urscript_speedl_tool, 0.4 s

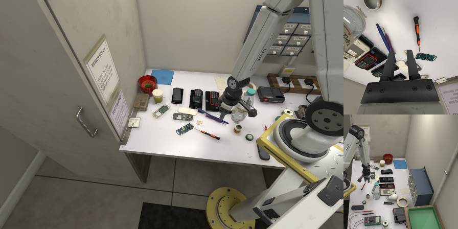R 231 553 427, -1 100 0, -60 0 -80, 23. Camera 679, 0 79 61, 100 0 0

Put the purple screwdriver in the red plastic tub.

speedl(in_tool([0.065, -0.081, 0.126, 0.11, 0.01, -0.18]), a=5)
rq_move(169)
